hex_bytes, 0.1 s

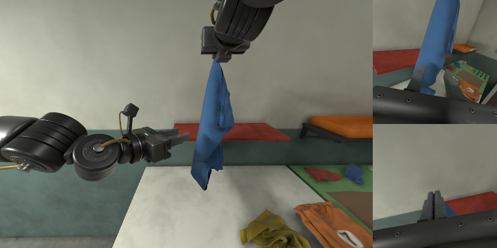R 95 -62 472, 2 17 99, 100 0 -2, 3. L -19 164 359, 73 7 68, 69 0 -73, 40. Base. Head 0 20. Camera 1435, 0 34 94, 100 0 0

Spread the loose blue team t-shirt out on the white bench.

800800800800800800FA0800800800800800800A2D800800800800800
